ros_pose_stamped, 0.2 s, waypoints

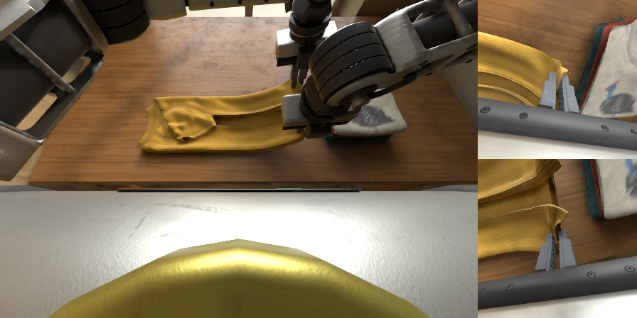R 301 -149 896, 25 -16 -95, 1 -99 17, 8. L 437 -151 897, 0 -17 -99, 0 -99 17, 6. Base. Head 0 69. Camera 96 0 1224, 36 0 -93, 0 -100 0
right_pose: {position: {x: 0.3012, y: -0.1486, z: 0.8961}, orientation: {x: 0.988, y: 0.013, z: 0.125, w: 0.085}}
right_gripper: {position: 0.0075}
left_pose: {position: {x: 0.4373, y: -0.1508, z: 0.8973}, orientation: {x: 0.996, y: -0.002, z: 0.002, w: 0.086}}
left_gripper: {position: 0.0065}
base: {forward: 0.0000, left: 0.0000, turn_left: 0.000}
head: {pan: 0.000, tilt: 1.201}

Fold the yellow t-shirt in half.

right_pose: {position: {x: 0.3012, y: -0.1586, z: 0.9561}, orientation: {x: 0.990, y: 0.011, z: 0.125, w: 0.068}}
right_gripper: {position: 0.0074}
left_pose: {position: {x: 0.4373, y: -0.1608, z: 0.9573}, orientation: {x: 0.998, y: -0.002, z: 0.001, w: 0.068}}
left_gripper: {position: 0.0042}
base: {forward: 0.0001, left: 0.0000, turn_left: 0.000}
